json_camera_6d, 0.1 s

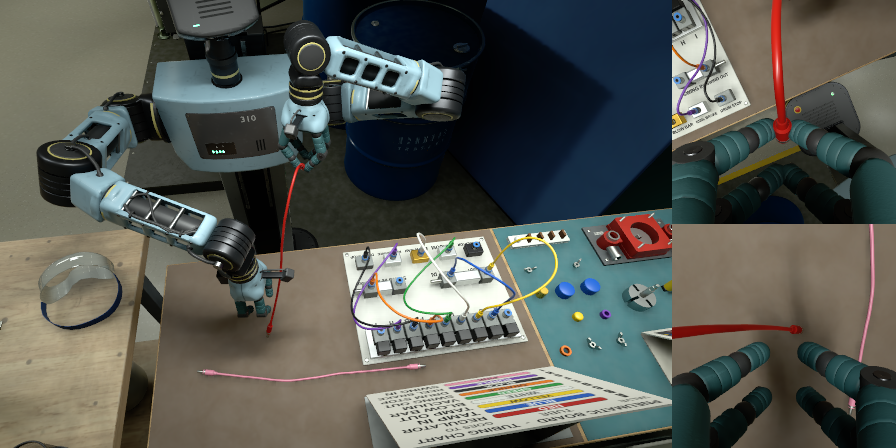R -161 161 832, 6 57 82, -1 82 -57, 18, tips 19 -17 131, 19 17 131, -19 17 131, -19 -17 131. L -62 -130 794, -7 69 72, -96 -24 14, 5, tips 18 9 130, 19 -12 130, -19 -5 130, -19 4 130. Base. Camera 1786, 3 -57 -82
{"right": {"position": [-0.161, 0.161, 0.832], "rotation": [0.998, -0.025, -0.060, -0.014, 0.820, -0.572], "gripper": 0.018, "thumb": [0.019, -0.017, 0.131], "index": [0.019, 0.017, 0.131], "middle": [-0.019, 0.017, 0.131], "ring": [-0.019, -0.017, 0.131]}, "left": {"position": [-0.062, -0.130, 0.794], "rotation": [-0.270, 0.680, -0.681, -0.960, -0.241, 0.140], "gripper": 0.005, "thumb": [0.018, 0.009, 0.130], "index": [0.019, -0.012, 0.130], "middle": [-0.019, -0.005, 0.130], "ring": [-0.019, 0.004, 0.130]}, "base": [0.000, 0.000, 0.000]}

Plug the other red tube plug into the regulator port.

{"right": {"position": [-0.163, 0.161, 0.832], "rotation": [0.998, -0.025, -0.061, -0.014, 0.820, -0.572], "gripper": 0.018, "thumb": [0.019, -0.017, 0.131], "index": [0.019, 0.017, 0.131], "middle": [-0.019, 0.017, 0.131], "ring": [-0.019, -0.018, 0.131]}, "left": {"position": [-0.063, -0.130, 0.794], "rotation": [-0.270, 0.680, -0.681, -0.960, -0.242, 0.139], "gripper": 0.000, "thumb": [0.018, -0.012, 0.119], "index": [0.020, 0.023, 0.107], "middle": [-0.019, 0.026, 0.107], "ring": [-0.019, -0.027, 0.106]}, "base": [0.000, 0.000, 0.000]}
